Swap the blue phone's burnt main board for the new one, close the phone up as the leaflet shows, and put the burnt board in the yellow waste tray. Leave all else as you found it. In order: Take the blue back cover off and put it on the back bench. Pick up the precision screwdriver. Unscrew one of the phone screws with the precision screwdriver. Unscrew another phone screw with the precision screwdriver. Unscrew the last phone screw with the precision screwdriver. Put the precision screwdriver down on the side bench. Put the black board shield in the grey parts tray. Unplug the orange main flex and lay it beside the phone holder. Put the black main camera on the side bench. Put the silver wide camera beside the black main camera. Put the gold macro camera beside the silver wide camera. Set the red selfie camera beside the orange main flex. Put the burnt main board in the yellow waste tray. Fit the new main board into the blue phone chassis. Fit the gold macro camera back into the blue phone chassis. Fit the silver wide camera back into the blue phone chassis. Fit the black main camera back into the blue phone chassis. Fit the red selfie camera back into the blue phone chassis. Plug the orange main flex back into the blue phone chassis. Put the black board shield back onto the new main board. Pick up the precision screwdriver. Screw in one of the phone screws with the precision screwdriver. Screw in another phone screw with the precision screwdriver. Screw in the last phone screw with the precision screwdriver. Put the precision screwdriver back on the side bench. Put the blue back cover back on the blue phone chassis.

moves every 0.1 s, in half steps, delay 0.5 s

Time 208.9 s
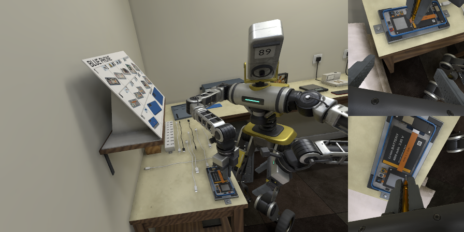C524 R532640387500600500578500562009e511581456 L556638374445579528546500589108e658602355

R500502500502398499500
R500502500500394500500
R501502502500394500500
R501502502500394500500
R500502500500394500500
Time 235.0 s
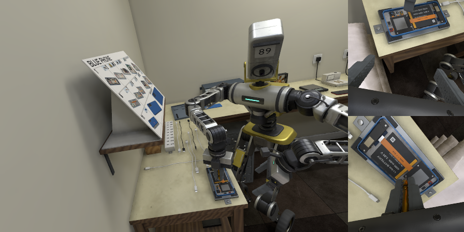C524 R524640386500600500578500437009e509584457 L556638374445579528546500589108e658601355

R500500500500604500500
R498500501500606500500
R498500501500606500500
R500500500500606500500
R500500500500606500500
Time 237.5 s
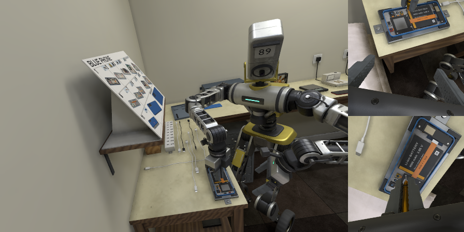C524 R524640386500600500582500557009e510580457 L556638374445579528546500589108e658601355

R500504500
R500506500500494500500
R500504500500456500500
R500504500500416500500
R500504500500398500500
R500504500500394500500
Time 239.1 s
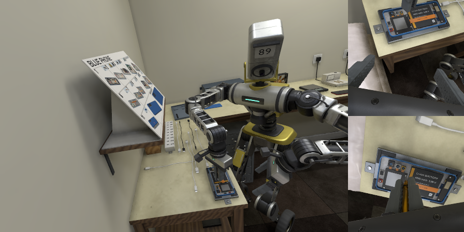C524 R523641386500600500432500573009e509582457 L556638374445579528546500589108e658601355

R500506500500394500500
R500504500500394500500
R500504500500392500500
R502504499500392500500
R502504499500394500500
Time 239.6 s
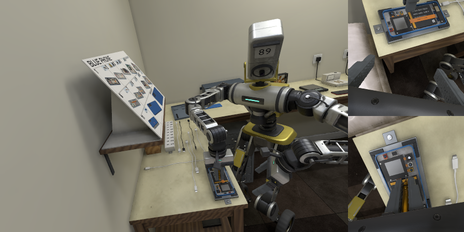C524 R523641386500600500402500481009e509583457 L556638374445579528546500589108e658601355

R500504500502394499500
R500504500502394499500
R500504500500394500500
R500504500500392500500
R500504500500392500500
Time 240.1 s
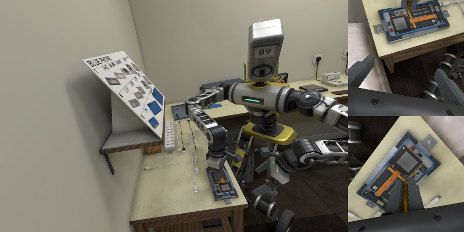C524 R523641386499600500464499407009e509584457 L556638374445579528546500589108e658601355

R500504500500394500500
R500506500500394500500
R500506500500392500500
R500506500500400500500
R500506500500438500500
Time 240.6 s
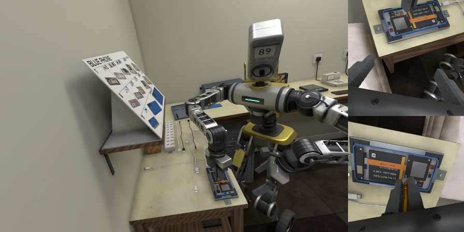C524 R524641386500600500561500421009e509584457 L556638374445579528546500589108e658601355

hold
hold
hold
R500502500
R500500500
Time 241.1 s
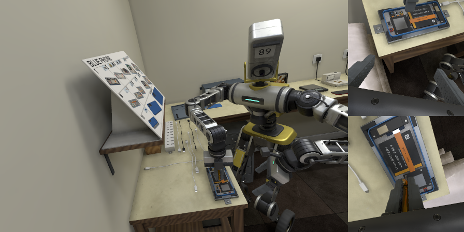C524 R524641386500600499600500495009e509585457 L556638374445579528546500589108e658601355

R500498500
R502498499500506500500
R502498499500544500500
R500498500500584500500
R500500500500602500500
R500500500500604500500
R500500500500604500500
R500500500500606500500
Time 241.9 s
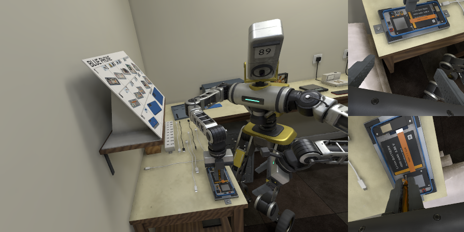C524 R524640386500600500598500482009e509584457 L556638374445579528546500589108e658601355

R500500500500606500500
R500500500500606500500
R498500501500604500500
R498500501500604500500
R500500500500606500500
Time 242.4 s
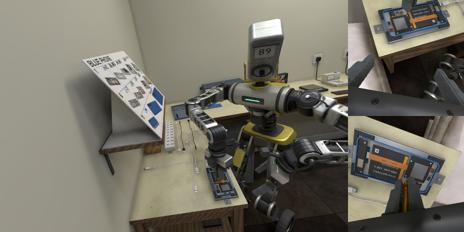C524 R524640386500600500538500407009e509584457 L556638374445579528546500589108e658601355

R500502500498606501500
R500502500498606501500
R500500500500606500500
R500498500499604498500
R500500500500604500500
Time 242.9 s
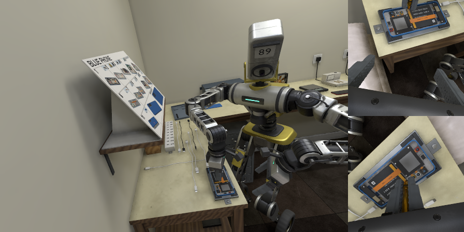C524 R523640386500600501442500419009e509584457 L556638374445579528546500589108e658601355

R500500500500606500500
R502500499500606500500
R501500502500606500500
R501500502500604500500e502488499
R500500500500604500500
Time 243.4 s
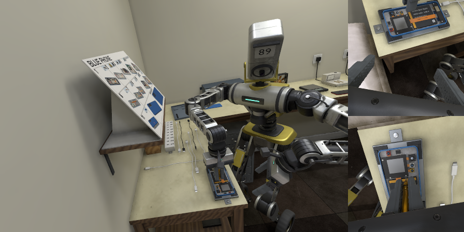C524 R523640386500600500400500507009e509583457 L556638374445579528546500589108e658601355

R502498499500606500500
R500498500500606500500
R500500500500606500500
R499500498500606500500
R499500498500604500500
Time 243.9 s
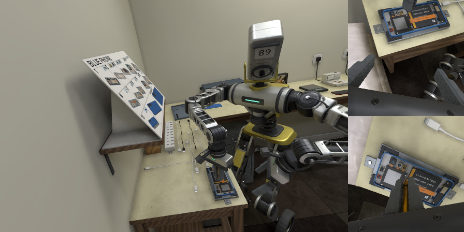C524 R524640386500600500453500588009e509581457 L556638374445579528546500589108e658603355

R500500500499604498500
R500500500499598498500
R500500500500560500500
R500500500500520500500
R500500500500504500500
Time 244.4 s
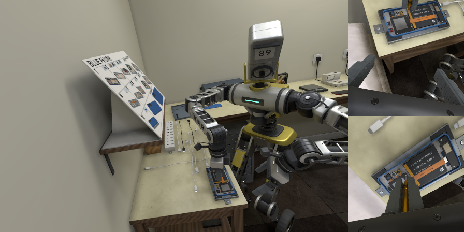C524 R524640386500600500550500587009e510580457 L556638374445579528546500589108e658602355

hold
hold
hold
R498500501
hold
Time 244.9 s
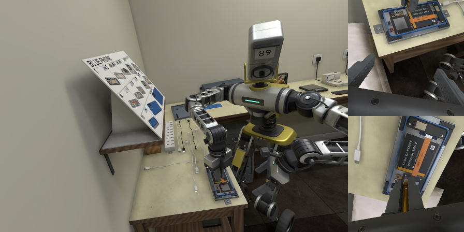C524 R524640386500600500584500554009e510579457 L556638374445579528546500589108e658602355

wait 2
R500502500
hold
R500504500
R500504500500492500500
R500506500500456500500
R501506502500416500500
R500506500500398500500
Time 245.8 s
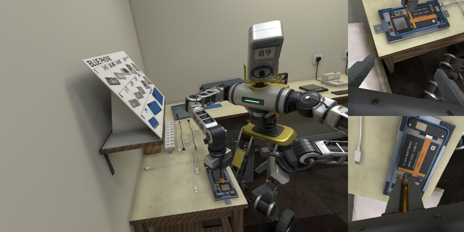C524 R523640386500600500584500554009e510579457 L556638374445579528546500589108e658602355

R500506500500394500500
R500504500501394502500
R500504500501392502500
R500504500500392500500
R500504500500394500500
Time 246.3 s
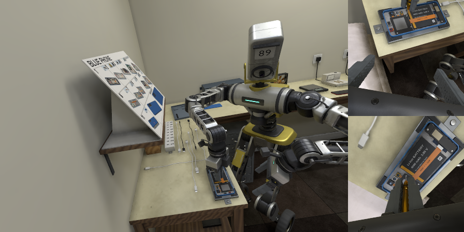C524 R523641386500600499545501589009e509580457 L556638374445579528546500589108e658602355

R500504500500394500500
R500504500500394500500
R500504500500394500500
R500506500500394500500
R500506500500392500500
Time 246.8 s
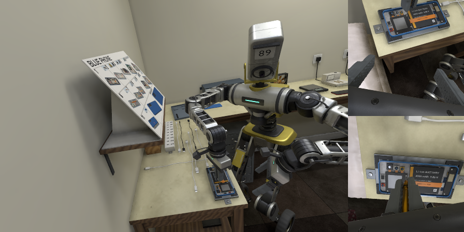C524 R523641386500600500448500585009e509582457 L556638374445579528546500589108e658602355

R498506501500392500500
R500506500500394500500
R500506500500394500500
R500506500500394500500
R500506500500394500500
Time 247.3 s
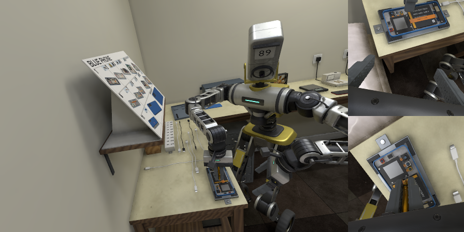C524 R523640386500600500400500501009e509583457 L556638374445579528546500589108e658602355

R500506500500394500500
R500506500500392500500
R500506500500392500500
R500506500500394500500
R500506500500394500500
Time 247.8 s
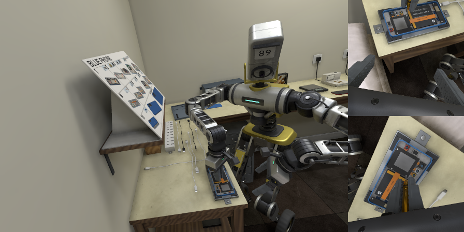C524 R523640386500600500455500411009e509584457 L556638374445579528546500589108e658602355

R500506500500394500500
R500506500500394500500
R500506500500394500500
R500506500500392500500
R500506500501400502500
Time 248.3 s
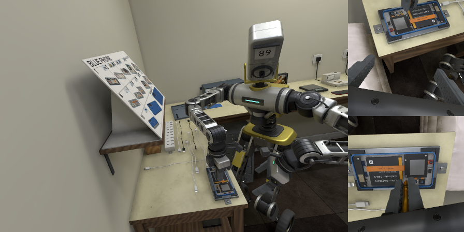C524 R523640386500600500552500414009e509584457 L556638374445579528546500589108e658602355

R500506500501438502500
hold
hold
hold
R500504500
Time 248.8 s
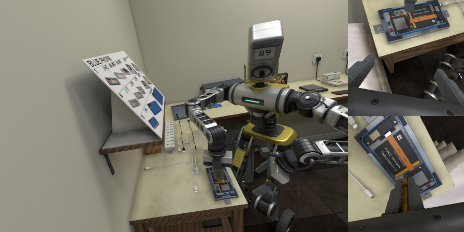C524 R523640386500600499599500486009e509585457 L556638374445579528546500589108e658602355

R500500500
R500498500
R500496500500506500500
R502498499499544498500
R502500499499584498500
R500500500500602500500
R498500501500604500500
R498500501500604500500
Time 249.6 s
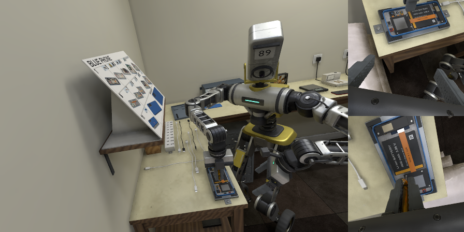C524 R523640386499600500600501494009e509585457 L556638374445579528546500589108e658602355

R500500500500606500500
R502500499500606500500
R500500500500604500500
R500500500500604500500
R500500500499606498500
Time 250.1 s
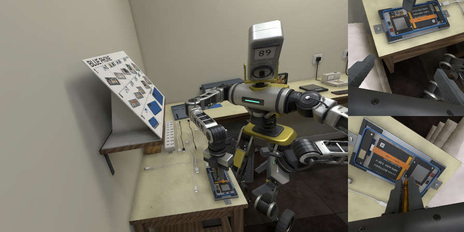C524 R523640386500600500556500417009e509584457 L556638374445579528546500589108e658602355

R500500500499606498500
R500500500500604500500
R500500500500604500500
R500500500500606500500e500490500
R498500501500606500500
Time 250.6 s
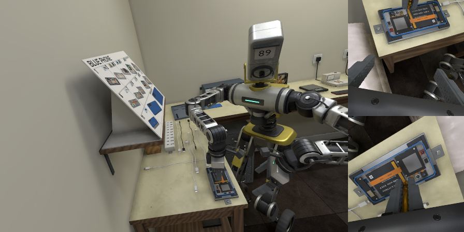C524 R523640386500600500450500414009e509584457 L556638374445579528546500589108e658602355

R500500500500606500500
R500502500500606500500
R500500500500604500500
R500498500500604500500
R500500500500606500500
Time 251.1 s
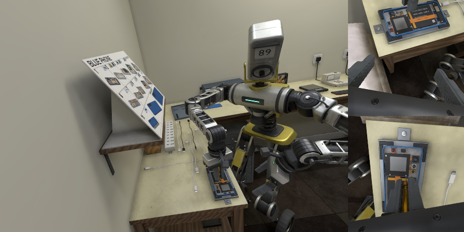C524 R523640386500600500401500487009e509582457 L556638374445579528546500589108e658602355

R500500500500606500500
R500500500502604499500
R500500500502604499500
R500500500500606500500
R500498500500606500500
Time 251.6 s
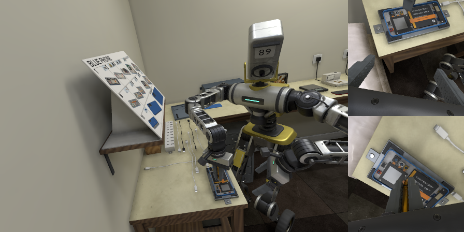C524 R523640386500600499436500577009e509582457 L556638374445579528546500589108e658602355

R501498502500604500500
R500500500500604500500
R500500500500598500500
R502500499500562500500
hold
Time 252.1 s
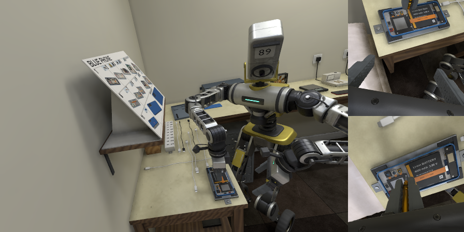C524 R523640386500600500532500595009e509581457 L556638374445579528546500589108e658602355

hold
hold
R498504501500500500500
R498506501
R500504500
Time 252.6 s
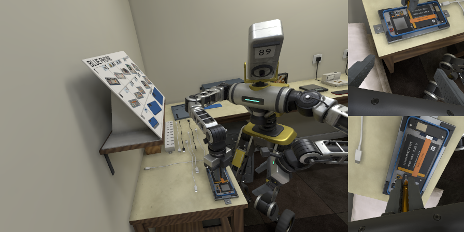C524 R524640386500600500584500554009e510580457 L556638374445579528546500589108e658602355

R500504500500492500500
R500504500500456500500
R500506500500416500500
R500506500500396500500
R500506500500394500500
R500506500500394500500
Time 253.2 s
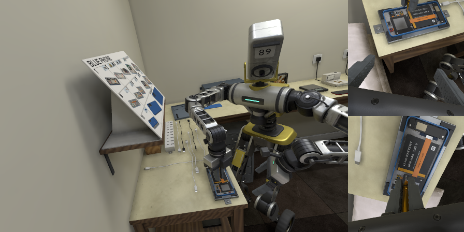C524 R523640386500600500584500555009e510580457 L556638374445579528546500589108e658602355

R500506500500392500500
R500506500500392500500
R500506500501394502500
R500506500501394502500
R501506502502394499500
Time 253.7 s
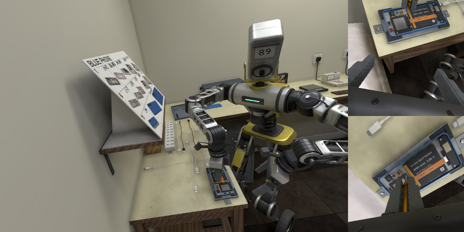C524 R523640386500600499516501599009e509581457 L556638374445579528546500589108e658602355

R500506500502394499500
R500506500500392500500
R500506500500392500500
R498506501500394500500
R498506501500394500500
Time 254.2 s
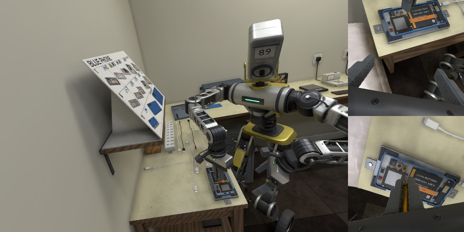C524 R523640386500600500418500558009e509582457 L556638374445579528546500589108e658602355

R498504501500394500500
R498506501501394502500
R498506501501392502500
R498506501500392500500
R498506501500394500500
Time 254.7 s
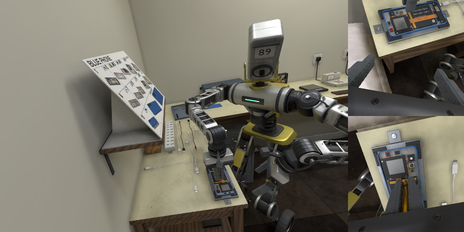C524 R523640386500600500404500471009e509583457 L556638374445579528546500589108e658602355

R498506501501394502500
R500506500501394502500
R500506500500394500500
R501506502500392500500
R501506502500392500500
